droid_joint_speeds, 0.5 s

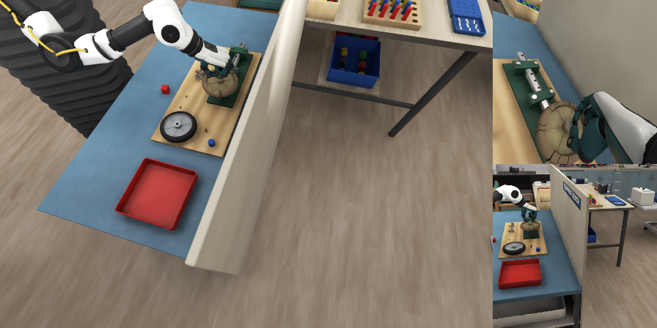R joints 23 32 85 30 -70 1, 546 -446 114, 1 -1 -100, 100 -6 1, 2, tips 17 35 106, 20 58 109, 7 45 63, -10 43 56, -22 42 51. Torso joints 380. Base. Camera 465 -1047 647, 12 44 -89, 96 -29 -2

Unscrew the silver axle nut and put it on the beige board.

[0.18, -0.50, -0.22, -1.49, -0.42, 1.71, 0.92, 0.000, -0.005, 0.001, 0.000, 0.012, -0.002, 0.000, 0.000, 0.005, 0.002, -0.003, 0.005, 0.001, 0.000, 0.002, 0.000, 0.000, 0.000, 0.000]
